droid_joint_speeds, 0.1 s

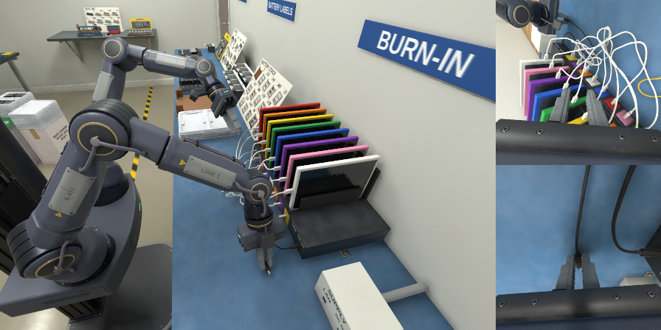R joints -28 46 -44 82 -14 55 84, 557 -311 28, 6 -37 -93, 99 15 1, 10. L joints 23 28 42 84 7 50 27, 560 73 213, 30 -73 -62, -24 57 -79, 24. Torso joints 399. Base. Camera 432 -585 607, 20 74 -64, 97 -24 1

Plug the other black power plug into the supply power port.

[0.11, -0.13, 0.02, -0.01, -0.06, -0.04, -0.28, 0.95, 0.00, 0.00, 0.00, 0.00, 0.00, 0.00, 0.00, 0.79, 0.000, 0.000, 0.000, 0.00]
